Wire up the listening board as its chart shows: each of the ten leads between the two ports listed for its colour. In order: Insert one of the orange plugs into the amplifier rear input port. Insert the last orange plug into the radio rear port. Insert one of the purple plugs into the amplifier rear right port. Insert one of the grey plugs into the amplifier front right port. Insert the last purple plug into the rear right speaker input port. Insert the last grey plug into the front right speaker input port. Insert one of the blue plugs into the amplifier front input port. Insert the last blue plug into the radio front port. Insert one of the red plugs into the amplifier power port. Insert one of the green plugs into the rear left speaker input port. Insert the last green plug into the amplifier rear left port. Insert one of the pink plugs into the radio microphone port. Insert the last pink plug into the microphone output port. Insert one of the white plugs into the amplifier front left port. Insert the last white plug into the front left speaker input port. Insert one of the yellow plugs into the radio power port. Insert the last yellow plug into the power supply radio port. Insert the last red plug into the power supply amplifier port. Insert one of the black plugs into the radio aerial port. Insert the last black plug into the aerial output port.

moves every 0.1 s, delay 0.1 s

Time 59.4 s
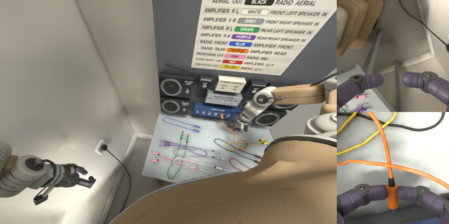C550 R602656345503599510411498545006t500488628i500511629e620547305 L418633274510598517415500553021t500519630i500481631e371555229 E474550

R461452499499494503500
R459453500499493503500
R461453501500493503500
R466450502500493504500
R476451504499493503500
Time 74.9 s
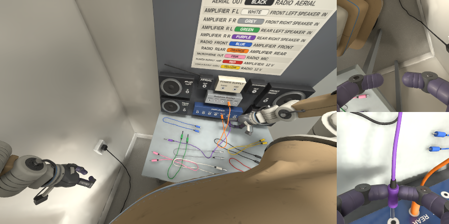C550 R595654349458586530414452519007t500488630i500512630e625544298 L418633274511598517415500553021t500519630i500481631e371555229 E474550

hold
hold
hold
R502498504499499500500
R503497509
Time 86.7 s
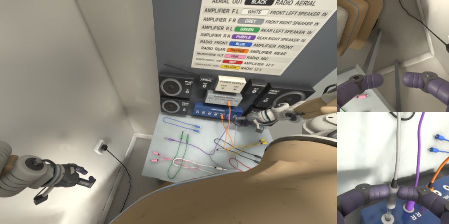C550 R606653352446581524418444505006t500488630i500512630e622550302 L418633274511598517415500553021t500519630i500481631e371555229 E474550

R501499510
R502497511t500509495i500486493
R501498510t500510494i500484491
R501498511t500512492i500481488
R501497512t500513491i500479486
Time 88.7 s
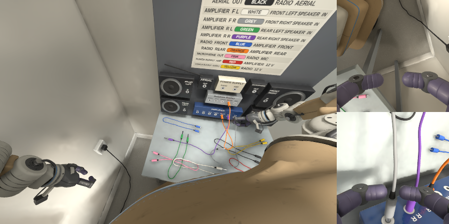C550 R605654352446581525418444505013t500485629i500515630e622551302 L418633274511598517415500553021t500519630i500481631e371555229 E474550

R500498498
Ri500495500
Rt500504500i500495500
Ri500495500
Rt500502498i500494497
Rt500509493i500484490
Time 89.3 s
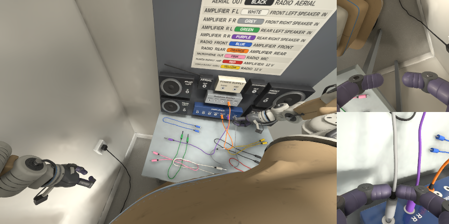C550 R605654352446581525418444505003t500491631i500510632e622551302 L418633274510598517415500553021t500519630i500481631e371555229 E474550

Rt500515489i500477483
R499498500t500516489i500476482
R500498503
R501497507i500477483
R501497510
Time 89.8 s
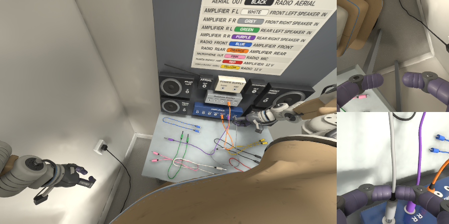C550 R605654352446581524418444505000t500492629i500508630e621551302 L418633274511598517415500553021t500519630i500481631e371555230 E474550

R502497512
R503497515
R503497514
R502497510
hold
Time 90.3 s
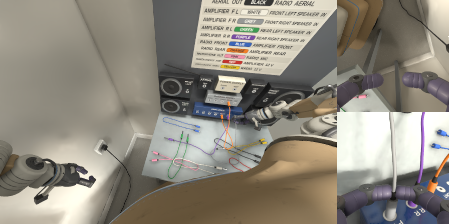C550 R606654356446581524418443505000t500492629i500508630e620554304 L418634275511598517415500553021t500519630i500481631e371555230 E474550

hold
hold
R501497503t500514490i500477484
R500497498t500509493i500483489
R502494490t500499498i500497497
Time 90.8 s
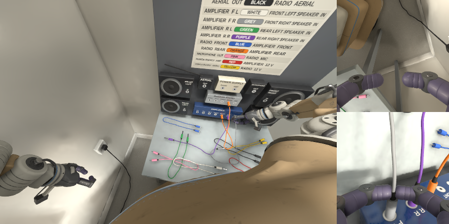C550 R606654356446581525418444505000t500492629i500508630e620554304 L418633275511598517415500553021t500519630i500481631e371555230 E474550

R505487480500499499500t500494501i500505501
R509476469499496498500t500489502i500511501
R509465465499493497500t500490502i500512501
R500460462499489496500t500495500i500507500
R488459460499486495500e514468463
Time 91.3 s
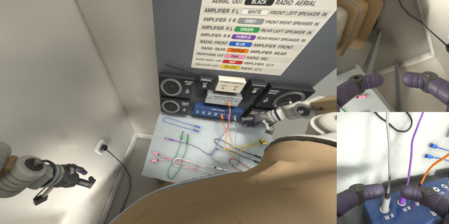C550 R609643343448583522415447499020t500481631i500518631e628541294 L418633274510598517415500553021t500519630i500481631e371555229 E474550

R474463463499484493500e508470472
R462468468499482492500
R452476473500481493500
R445484479501481493500
R442493486501482493500
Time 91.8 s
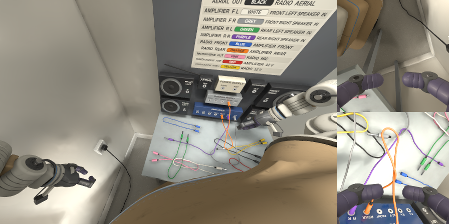C550 R590627326456590507413460472021t500481630i500519630e633527279 L418633275511598517415500553021t500519630i500481631e371555230 E474550

R441499492502482493500
R440504497502483493500
R440508500503484494500
R440512503504484494500
R443515505504485494500
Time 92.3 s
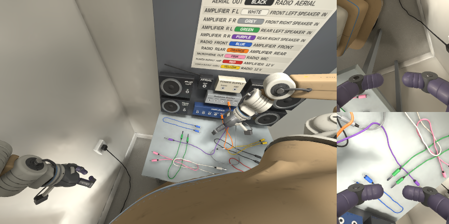C550 R559630323467594499422472444021t500481630i500519630e626538297 L418633274510598517415500553021t500519630i500481631e371555230 E474550

R443519507504485494500e448537551
R445522508505485494500e441531545
R447524509505485495500
R448527510506485495500
R451532511507484495500
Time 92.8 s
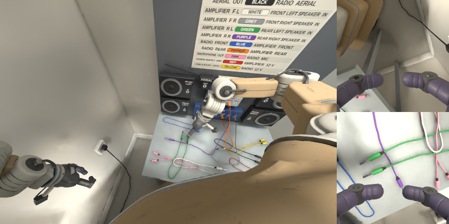C550 R529642328478597499440485422021t500481630i500519630e599557322 L418633274510598517415500553021t500519630i500481631e372555229 E474550

R457534511507485496500
R464537509506485497500
R472537507506486497500
R484530504506490498500
R493522501504493499500
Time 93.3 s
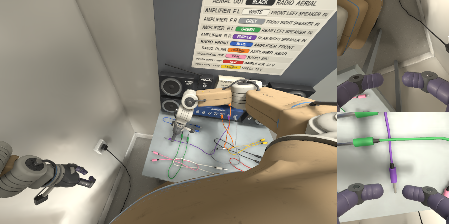C550 R509662334485599504463498407021t500481630i500519630e570569326 L419634274511598517415500553021t500519630i500481631e372555229 E474550

R499511500502497500500
hold
hold
hold
R497511500500495500500
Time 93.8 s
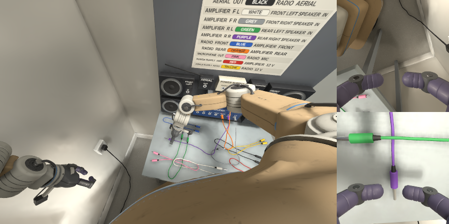C550 R508666334485599505467500406021t500481630i500519630e566572325 L419633274511598517415500553021t500519630i500481631e372555229 E474550

R494523500500491500500
R496523500
R499517500501498501500t500501500
R501512499t500503499i500497499
R502507499t500502500i500498500
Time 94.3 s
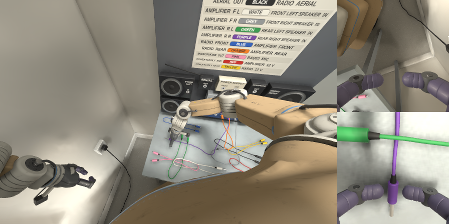C550 R506677335485599504476500403021t500481630i500519630e562576323 L419634274511598517415500553021t500519630i500481631e372555229 E474550

R501503499t500502499i500496499
Rt500504499i500493498
Rt500508496i500487494
Rt500513494i500481489
Rt500513494i500482489
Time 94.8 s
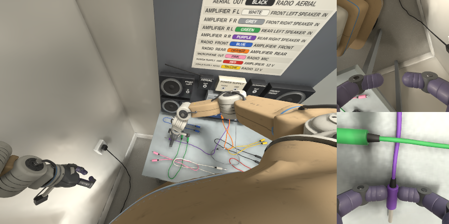C550 R506678335484599505475501403007t500487627i500511627e561577322 L419634274511598517415500553021t500519630i500481631e372555229 E474550

Rt500513494i500482490
R501497498t500513494
R501492498t500514493i500481489
R501484499t500512493i500482489
R501474499t500508496i500486493
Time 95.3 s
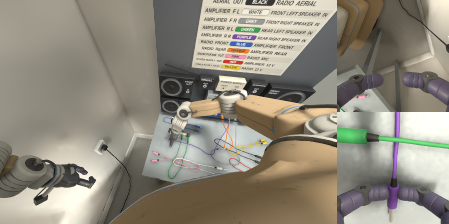C550 R506676335484599505475501403006t500489628i500512628e562577323 L419634274511598517415500553021t500519630i500481631e372555229 E474550

R501476499t500505497i500490495
R501486499t500506497
Rt500506497i500491496
hold
Rt500506496
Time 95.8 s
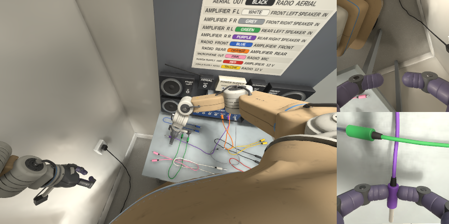C550 R506669335484599505475501403007t500488629i500512629e565573325 L419634274511598517415500553021t500519630i500481631e372555229 E474550

hold
R500495506499501500500
R499489517499503500500
R504478526498507500500
R513465532497511500500e506475512
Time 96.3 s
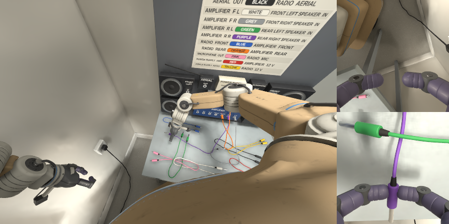C550 R506666340484599504472499404007t500488629i500512629e564572326 L419634274511598517415500553021t500519630i500481631e372555229 E474550

R525458526496514500500
R536454514496516501500t500507496i500490495
R543456501495516501500t500509494i500488493
R548458492495516501500t500510493i500485491
R550463485495516501500t500511492i500483489
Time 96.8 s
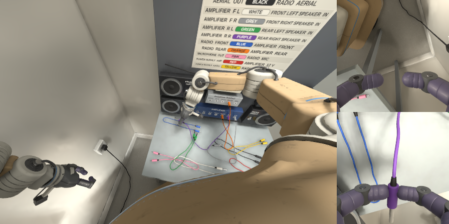C550 R523643348483599501446492416007t500488629i500512629e579559329 L419633274511598517415500553021t500519630i500481631e372555229 E474550

R551467482495515502500t500512492i500481488
R554470480495516502500t500514491i500480487
R554475478495515502500
R555478478496515502500t500515490i500478486
R557481478496515503500
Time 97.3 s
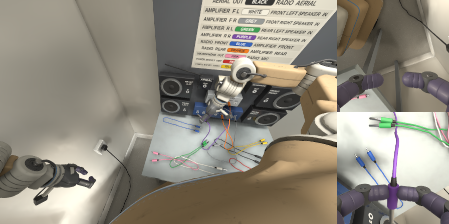C550 R551627339479598500425484436006t500489629i500511628e609548317 L418633274511598517415500553021t500519630i500481631e371555229 E474550

R559485479496516503500
R559489480496516503500
R559494482496516504500t500513492i500480488
R561498486497517504500t500510494i500485492e518478454
R560504489497516504500t500507497i500490496
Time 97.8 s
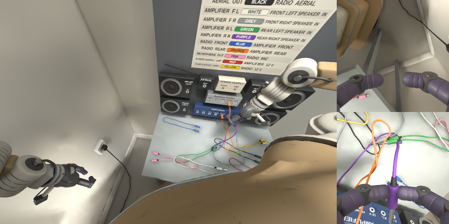C550 R584621329473596501410475464006t500489629i500511629e630532290 L418633274511598517415500553021t500519630i500481631e371555230 E474550

R560510492497517504500t500507496
R558516497498518504500i500490495
R556523503499518504500t500508494i500488493
R551530509499517504500t500510493i500486491
R543537515499518504500t500511493i500484490
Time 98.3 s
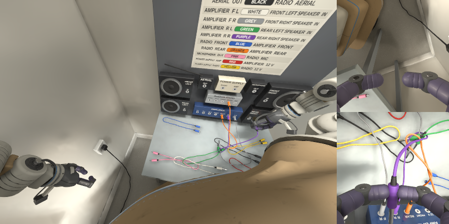C550 R615631328465594507406466496006t500488629i500512630e633528279 L418633275511598517415500553021t500519630i500481631e371555230 E474550

R533540522500516503500t500513492i500482488
R519538527501511502500t500514491i500480487
R508531526501506501500t500515489i500477484
R499521521
R495512513t500514490
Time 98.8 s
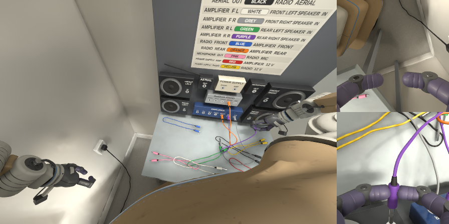C550 R628650341462592513409460515005t500489629i500511629e626543296 L418633274510598517415500553021t500519630i500481631e371555229 E474550

R496504504501501499500
R498500500t500513491i500479486
Rt500510494i500484491
Rt500506496i500490494
hold
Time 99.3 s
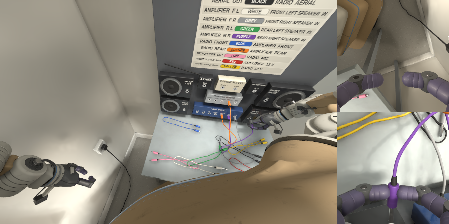C550 R628653343463592514409461515006t500489629i500512630e624546299 L418633274510598517415500553021t500519630i500481631e371555229 E474550

Ri500489494
R498498499
hold
hold
hold
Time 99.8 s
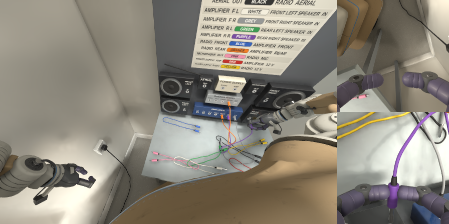C550 R627653343463592514409461515006t500489629i500512630e624546299 L418633274511598517415500553021t500519630i500481631e371555229 E474550

R502497502497497500500
R503496507495495501500
R502496510t500508495i500488493
R501498510499499500500t500507496i500489494
R501498510
